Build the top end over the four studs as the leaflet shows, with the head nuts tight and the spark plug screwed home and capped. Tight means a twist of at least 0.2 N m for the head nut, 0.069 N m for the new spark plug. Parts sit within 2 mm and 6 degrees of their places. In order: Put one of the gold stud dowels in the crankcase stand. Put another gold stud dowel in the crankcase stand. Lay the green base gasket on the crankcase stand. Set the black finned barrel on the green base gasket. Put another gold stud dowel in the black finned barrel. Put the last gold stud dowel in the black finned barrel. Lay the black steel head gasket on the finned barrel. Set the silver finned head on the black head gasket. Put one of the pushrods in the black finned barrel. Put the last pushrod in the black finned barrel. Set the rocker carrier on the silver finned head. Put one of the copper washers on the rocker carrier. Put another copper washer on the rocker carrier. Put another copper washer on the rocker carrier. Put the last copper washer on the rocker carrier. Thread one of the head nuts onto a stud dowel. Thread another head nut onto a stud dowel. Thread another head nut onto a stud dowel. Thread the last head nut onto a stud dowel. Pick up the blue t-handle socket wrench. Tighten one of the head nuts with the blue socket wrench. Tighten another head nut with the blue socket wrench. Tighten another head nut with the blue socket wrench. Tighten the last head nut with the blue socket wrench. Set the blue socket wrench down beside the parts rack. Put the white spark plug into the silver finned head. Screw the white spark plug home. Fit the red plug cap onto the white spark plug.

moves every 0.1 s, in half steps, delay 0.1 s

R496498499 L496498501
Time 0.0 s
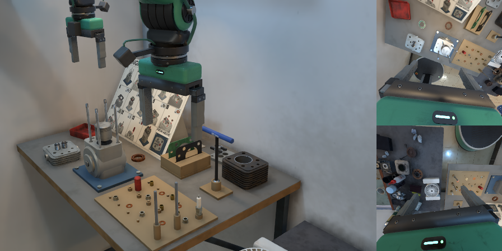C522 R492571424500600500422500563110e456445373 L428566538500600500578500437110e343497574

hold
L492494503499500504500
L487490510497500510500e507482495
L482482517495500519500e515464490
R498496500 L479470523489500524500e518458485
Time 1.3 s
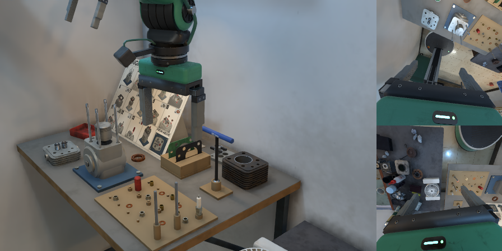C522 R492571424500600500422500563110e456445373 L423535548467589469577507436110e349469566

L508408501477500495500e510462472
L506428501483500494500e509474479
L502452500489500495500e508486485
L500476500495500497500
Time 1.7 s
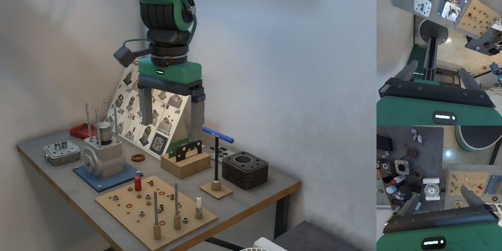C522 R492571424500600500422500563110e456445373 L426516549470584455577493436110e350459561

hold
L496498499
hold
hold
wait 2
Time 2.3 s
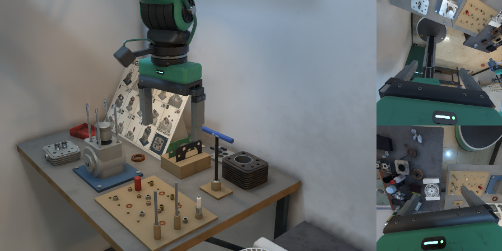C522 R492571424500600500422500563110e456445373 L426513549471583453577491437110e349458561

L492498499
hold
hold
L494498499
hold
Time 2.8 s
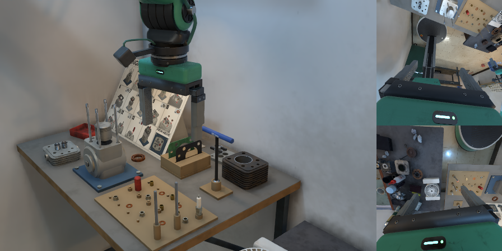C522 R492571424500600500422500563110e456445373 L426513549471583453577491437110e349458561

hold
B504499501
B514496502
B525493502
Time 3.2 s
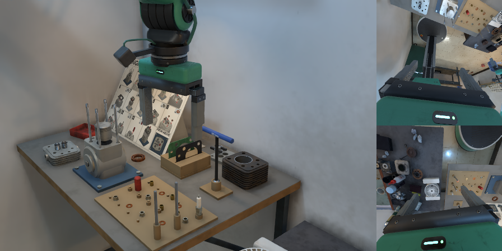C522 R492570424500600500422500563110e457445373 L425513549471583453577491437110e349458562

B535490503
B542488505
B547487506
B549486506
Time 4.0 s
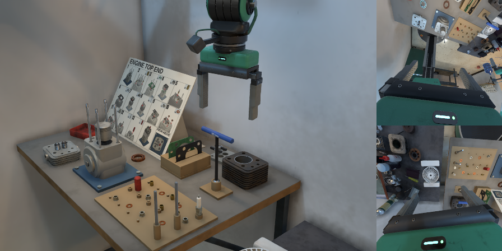C522 R522571450500600500421500561110e487445398 L452513573472583452579491439110e375457584

B518495502
hold
hold
hold
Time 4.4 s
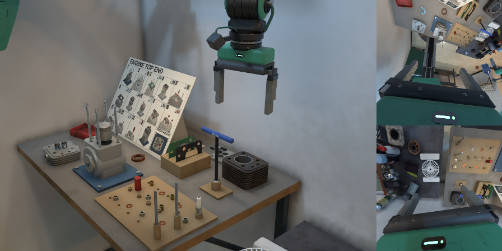C522 R530571456499600500420500560110e495445404 L459514579472583452579491439110e380457589

hold
hold
hold
hold
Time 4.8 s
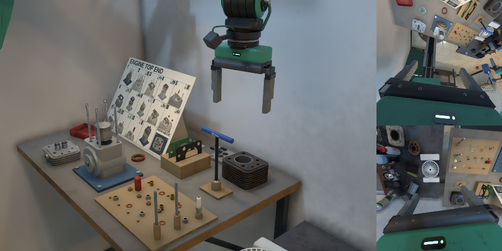C522 R529570456500600500420500560110e495445404 L458513578472583452579491439110e381458589

hold
hold
hold
R490504503503502504500
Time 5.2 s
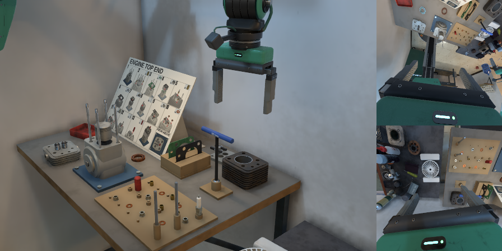C522 R529571456500600500420500560110e495445404 L458513578472583452579491439110e381458589

R481514511507506507460
R464526519514512512460
R445538526519518518460
R428556534520522525460
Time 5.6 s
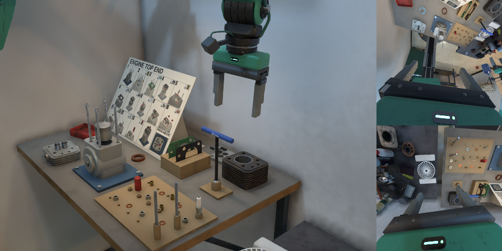C522 R525574458494600505424492564075e496449401 L458513579472583452579491439110e381458589

R417572540517526532464e527600476
R415584540507524533500
R418586536497518533500
R437570525491512525500
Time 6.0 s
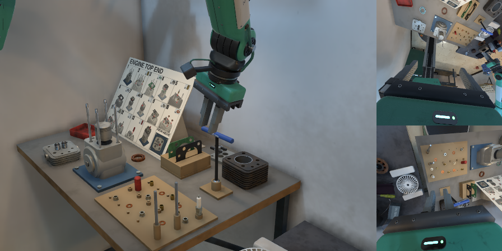C522 R509589467475595518440470574021e501469396 L458513578472583452579491439110e381458589

R461546510490508514500
R472532502491506507500
R472530504491504507500
R471532512491502509500
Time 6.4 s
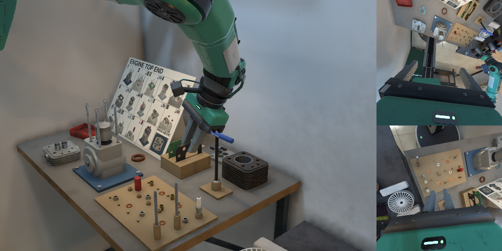C522 R499602470463592514450468580021e495504385 L458513578472583452579491439110e381458589

R472534514489502510500
R460538516477502511500
R440542521462500514500
R434540521453496513500
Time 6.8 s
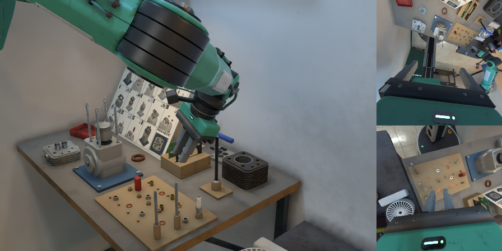C522 R492610473456590505454473585021e491526387 L458513579472583452579491439110e381458589

R440534519455494508500
R458544514464494505500
R475568508480496503500
R488582502492498501500
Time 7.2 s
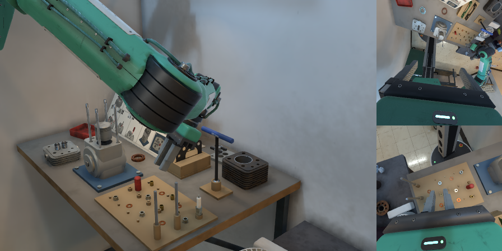C522 R481619477450583476452497588021e489547403 L458513579472583452579491439110e381458589

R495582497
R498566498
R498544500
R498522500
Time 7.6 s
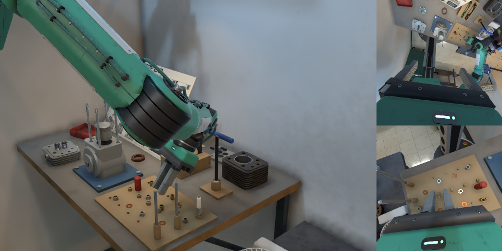C522 R480636477449582472452500588021e485556409 L458513578472583452579491439110e381458589

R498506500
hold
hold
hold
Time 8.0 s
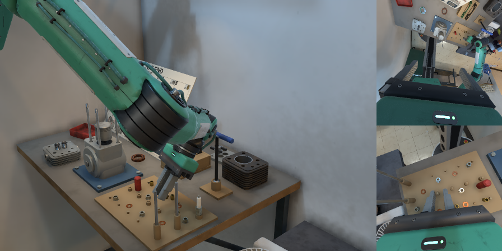C522 R480639478450582472452500588021e484557410 L458513579472583452579491439110e381458589

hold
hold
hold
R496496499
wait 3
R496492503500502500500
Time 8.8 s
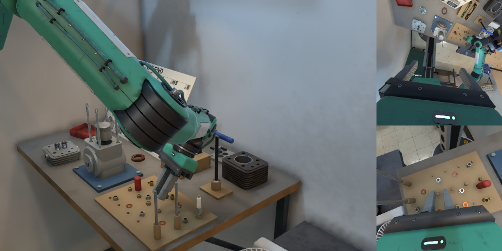C522 R479639477450582473452500588021e484557410 L458513579472583452579491439110e381458589

R495488509500506498500
R491492521499518496500
R485496536501532496500
R479498551501548494500
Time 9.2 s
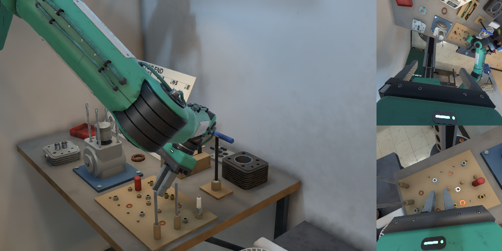C522 R478638481449583477460501592021e484557410 L458513579472583452579491439110e381458589

R477496564503562492500
R476496572503568495500
R476494576502570500500
R478494576503568504500
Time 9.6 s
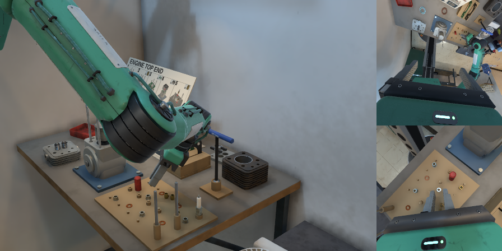C522 R474638495447585503505500600021e479562408 L458513579472583452579491439110e381458589

R482494571503564506500
R485496555503550506500
R489500538503536506500
R495512521503520504500
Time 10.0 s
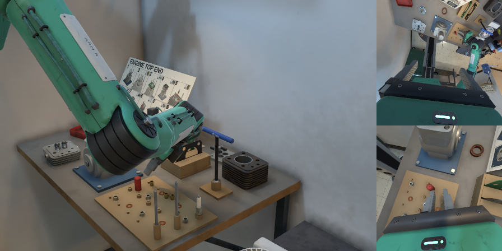C522 R471637509450583526546500589021e471568409 L458513579472583452579491439110e381458589

R497520508500508500500
R498514500
hold
hold
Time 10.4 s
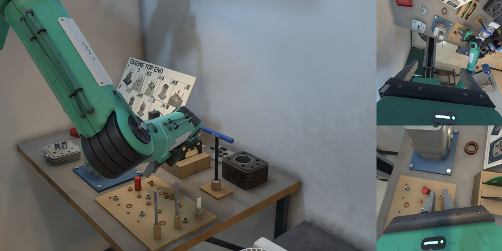C522 R470640511451582529552501586021e468570410 L458513579472583452579491439110e381458589

R498498500
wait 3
R498506498
R500514498
R502520500
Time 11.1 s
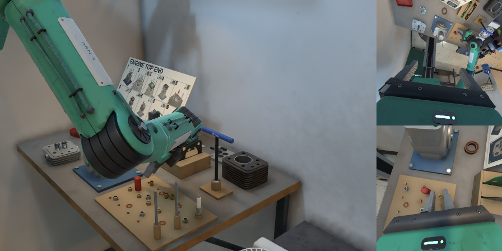C522 R470641511451582529552500586021e468570410 L458513579472583452579491439110e381458589

R502524502
R500522500
R498516500
hold
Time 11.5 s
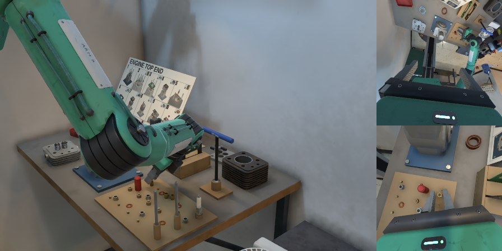C522 R471646511451582529551500586021e467572412 L458513579472583452579491439110e381458589

R498500500
R498498498500500500487
hold
hold
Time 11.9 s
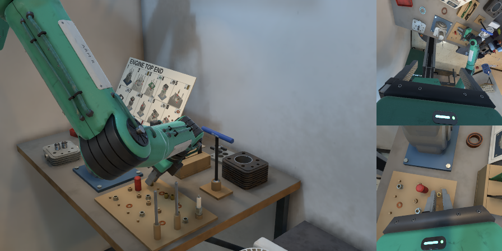C522 R471647511451582529552500586011e467572412 L458513579472583452579491439110e381458589

R498498500
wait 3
R498486500
R498470500
R500446498
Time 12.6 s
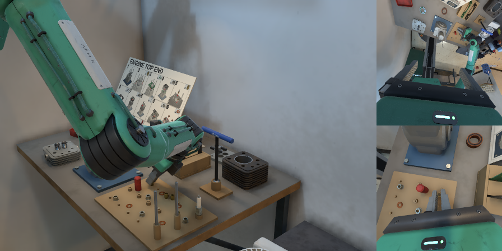C522 R471646511451582529552501586010e467572412 L458513579472583452579491439110e381458589

R500422498
R500398498
R498382498
R490376501500496500500
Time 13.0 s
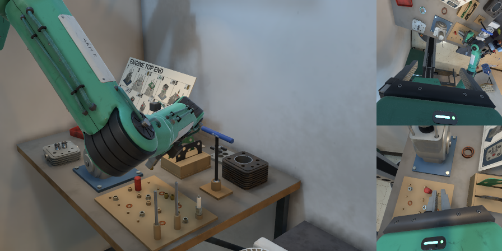C522 R472627510451582529552500586010e473565406 L458513578472583452579491439110e381458589

R481380509500492500500
R461390526500484502500
R443402542500476502500
R429420556500468502500
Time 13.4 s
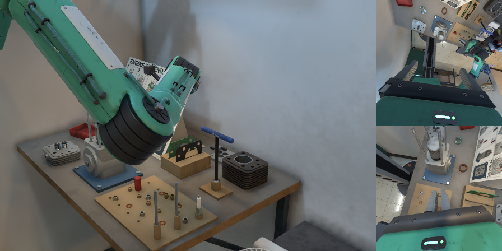C522 R466603514449582525544500590010e480562411 L458513578472583452579491439110e381458589

R422436562500462502500
R426448559500464500500
R436458549500470500500
R450472535500478500500
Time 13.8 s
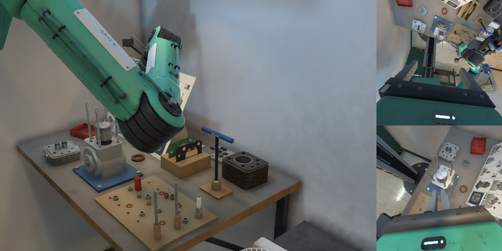C522 R453591526444582513522500597010e482566428 L458513579472583452579491439110e381458589

R463484523500486500500
R479502511
R490514503502498502500
R496512499
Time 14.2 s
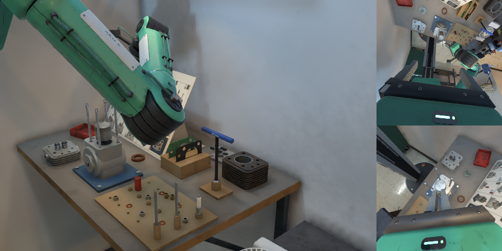C522 R445588531443582506511500599010e481568438 L458513579472583452579491439110e381458589

R496502501500500500500
hold
hold
hold
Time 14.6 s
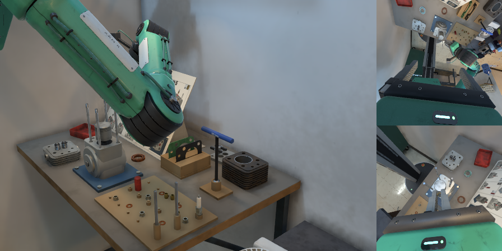C522 R445589531443582506511500599010e481568439 L458513578472583452579491439110e381458589

R498498498
hold
hold
hold
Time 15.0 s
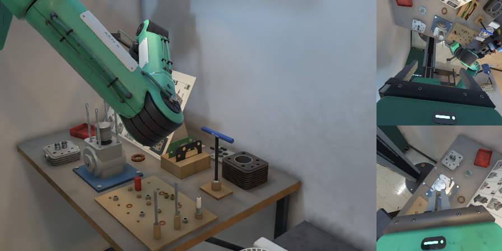C522 R445589531443582506511500599010e481568438 L458513579472583452579491439110e381458589

R498500500
R498502498
hold
R496502499
R496502499
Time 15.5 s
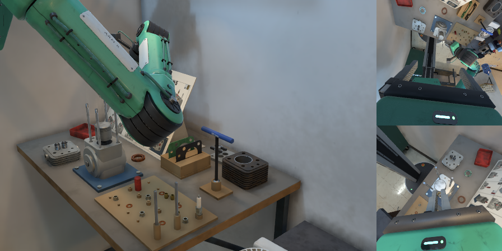C522 R445590531443582506511500599010e481568438 L458513579472583452579491439110e381458589

R496502499
R496502499
R498502500
R498502500
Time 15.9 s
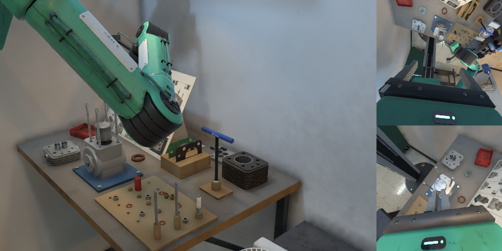C522 R444591531443582506511500599010e481568438 L458513579472583452579491439110e381458589

R498502500
R496504501
R496504501
R498504498
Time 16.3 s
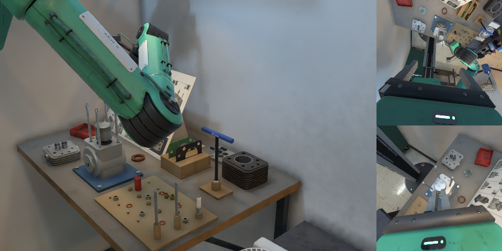C522 R444592531443582506511500599010e481568438 L458513579472583452579491439110e381458589

hold
hold
R496498501
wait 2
R498510498
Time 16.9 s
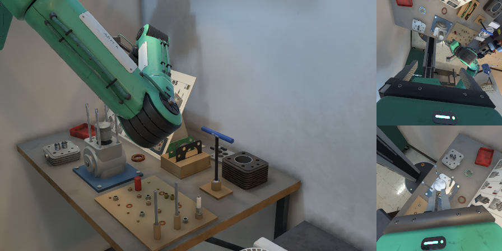C522 R444592531443582506511500599010e480569438 L458513579472583452579491439110e381458589

R498524498
R496544499
R496558499
R496566499
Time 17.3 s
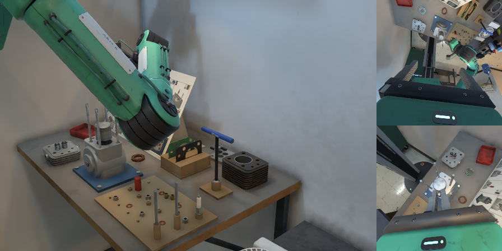C522 R444598531443582506511500599010e479570437 L458513579472583452579491439110e381458589

R496566499
R498566498
R498564498
R496552499
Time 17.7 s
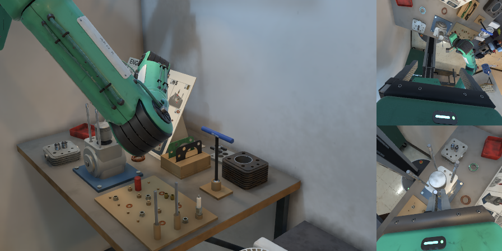C522 R445612531443582506511500599010e476572435 L458513579472583452579491439110e381458589

R498536498
R498522498
R496514499
hold
